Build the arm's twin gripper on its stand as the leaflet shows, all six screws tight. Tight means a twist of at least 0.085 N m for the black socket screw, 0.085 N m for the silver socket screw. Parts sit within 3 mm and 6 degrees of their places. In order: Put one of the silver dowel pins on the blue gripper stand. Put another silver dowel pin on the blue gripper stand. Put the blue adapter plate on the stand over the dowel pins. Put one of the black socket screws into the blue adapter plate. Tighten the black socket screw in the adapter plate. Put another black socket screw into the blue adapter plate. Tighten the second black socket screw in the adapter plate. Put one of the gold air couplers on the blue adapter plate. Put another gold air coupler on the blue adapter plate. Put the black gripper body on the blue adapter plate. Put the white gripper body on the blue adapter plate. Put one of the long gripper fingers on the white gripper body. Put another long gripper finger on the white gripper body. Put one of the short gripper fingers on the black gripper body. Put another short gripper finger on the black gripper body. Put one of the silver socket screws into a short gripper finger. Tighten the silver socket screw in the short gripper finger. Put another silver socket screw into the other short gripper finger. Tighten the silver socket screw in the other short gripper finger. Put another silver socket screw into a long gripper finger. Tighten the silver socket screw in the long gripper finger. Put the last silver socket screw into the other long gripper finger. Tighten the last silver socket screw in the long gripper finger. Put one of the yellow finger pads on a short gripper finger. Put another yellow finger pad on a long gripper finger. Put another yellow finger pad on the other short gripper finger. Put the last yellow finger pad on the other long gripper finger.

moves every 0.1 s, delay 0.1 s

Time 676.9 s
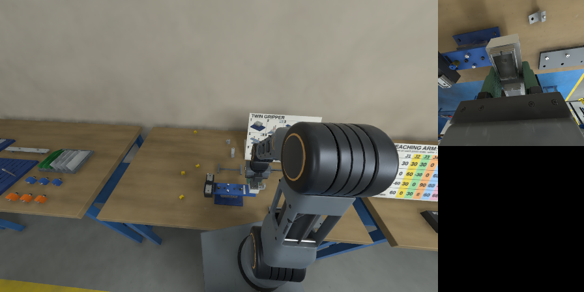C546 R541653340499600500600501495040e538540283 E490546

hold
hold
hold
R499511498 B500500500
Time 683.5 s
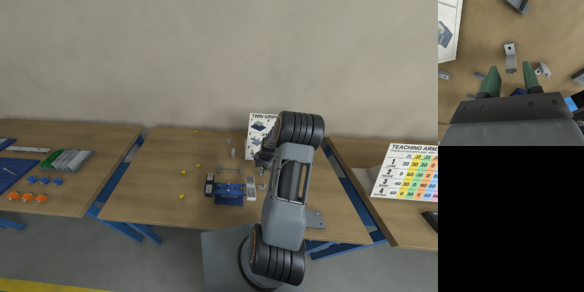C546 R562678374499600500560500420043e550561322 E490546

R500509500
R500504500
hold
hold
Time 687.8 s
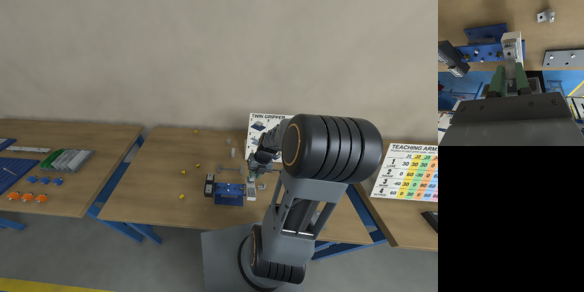C546 R542649345485598489599515495019e541541289 E490546

R500504500
hold
R502501501
R502500502501500499500
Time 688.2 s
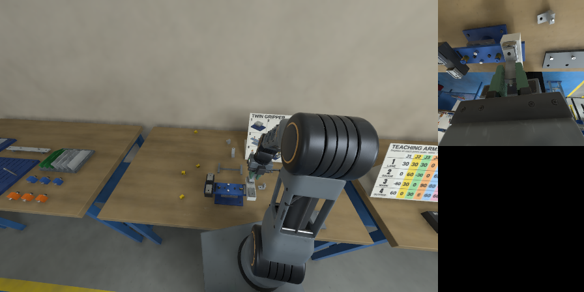C546 R542651345485598489599515495019e541542291 E490546

R501501501503500496500
R499502500506500492500
R497503499508499490500
R497504499508499490500
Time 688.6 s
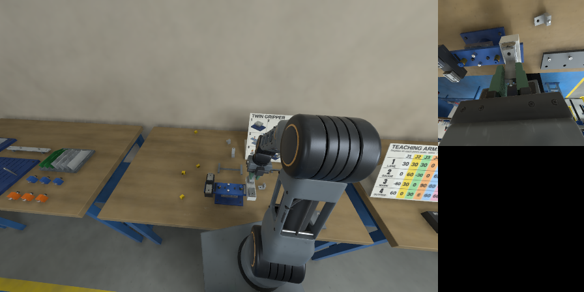C546 R542651345492600494600508496019e540541290 E490546

R498503500505500494500
R499502500
R500501500500500500500
hold
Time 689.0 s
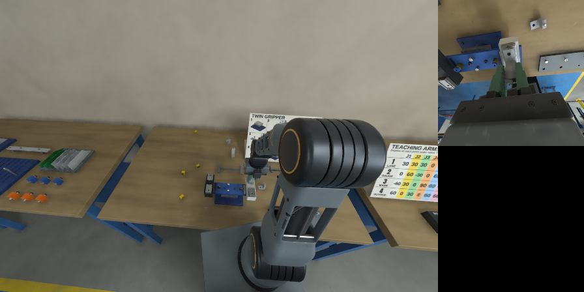C546 R541652345499600500600501496019e538541286 E490546

hold
R500502501500500500524
hold
hold
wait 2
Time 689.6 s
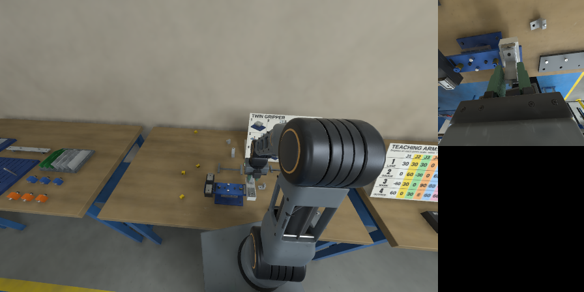C546 R541653345500600500600500496029e539541287 E490546

R500499499
hold
hold
R500494500
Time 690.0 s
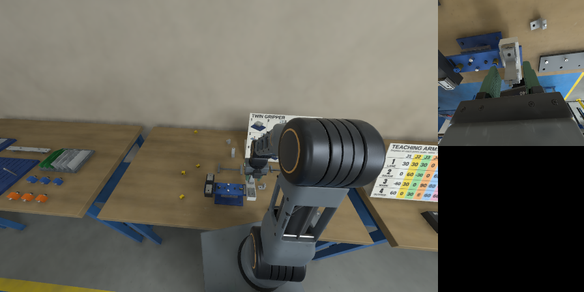C546 R541653345499600500600501496043e539541287 E490546

R500482500
R500474501
R499472502
R497477512
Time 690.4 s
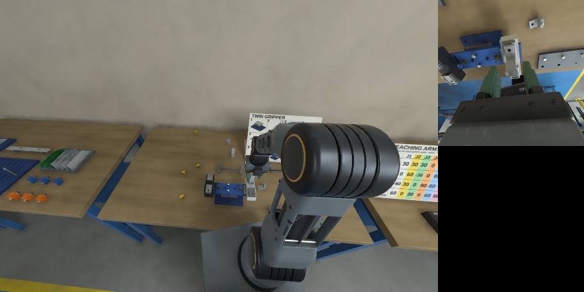C546 R541646345499600500600501496043e538540282 E490546

R494484526
R491493541499499500500
R489502550
R488508554500499500500
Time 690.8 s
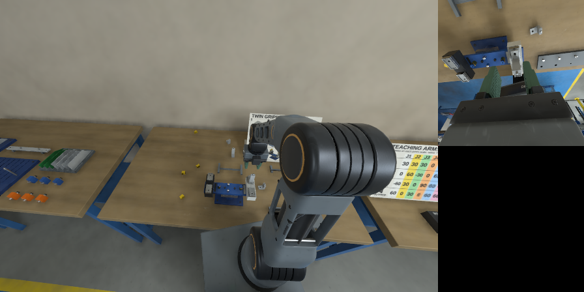C546 R539639355500600499600500497043e538540286 E490546

R488512554
R488514555501499500500
R488516554
R488518553501499500500
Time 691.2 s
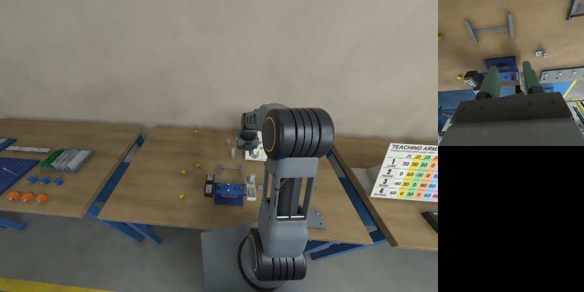C546 R534643377500600499600500498043e536548306 E490546

R488521553
R488523553501498500500
R489524552
R490527550
